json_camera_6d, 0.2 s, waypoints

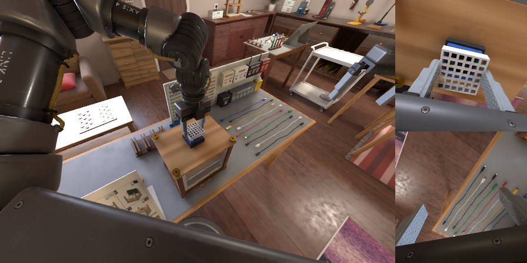R 449 -95 368, 0 64 77, -98 -16 13, 110. L -18 -10 495, -2 71 70, 83 -38 41, 62. Base. Head 12 50. Camera 1453, 0 -64 -77
{"right": {"position": [0.449, -0.095, 0.368], "rotation": [-0.206, 0.750, -0.628, -0.979, -0.158, 0.132], "gripper": 0.110}, "left": {"position": [-0.018, -0.010, 0.495], "rotation": [-0.556, -0.592, 0.584, 0.831, -0.378, 0.408], "gripper": 0.062}, "base": [0.000, 0.000, 0.000], "head": [0.207, 0.874]}

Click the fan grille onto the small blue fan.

{"right": {"position": [0.449, -0.095, 0.368], "rotation": [-0.206, 0.750, -0.628, -0.979, -0.158, 0.132], "gripper": 0.110}, "left": {"position": [-0.018, -0.006, 0.502], "rotation": [-0.548, -0.582, 0.601, 0.836, -0.370, 0.404], "gripper": 0.051}, "base": [0.000, 0.000, 0.000], "head": [0.206, 0.874]}
